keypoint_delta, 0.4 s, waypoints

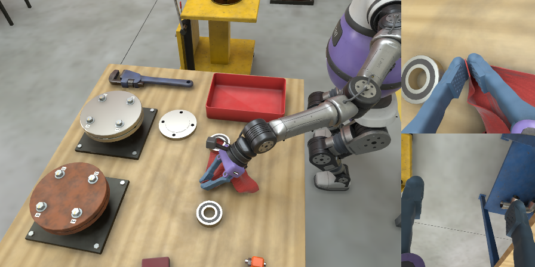R 260 608 1239, 0 100 0, -20 0 -98, 100. L -33 775 461, -69 68 -24, -21 12 97, 2. Camera 809, -5 77 64, 100 6 0

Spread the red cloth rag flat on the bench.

R500500500500500500500500500 L482517520515512473518474431
